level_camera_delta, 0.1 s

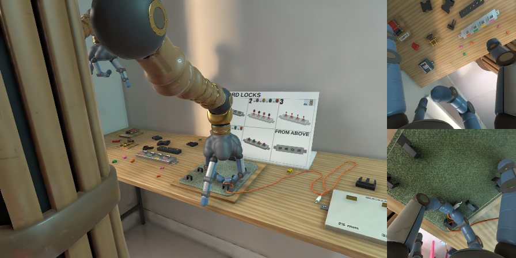R 75 403 736, 3 100 4, 82 0 -58, 1, tips 0 -10 162, 129 0 170, 0 10 162, -129 0 170. L -400 75 1119, 0 100 0, 93 0 -36, 195, tips 0 110 179, 144 0 159, 0 -110 179, 26 0 114. Base. Camera 419, -2 27 96, 100 8 0

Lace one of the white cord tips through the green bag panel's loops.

R501500498500500500499t500502498i500500500m499498499r500500500 L500500500500500500500t500500500i502500499r500500500 B500500500
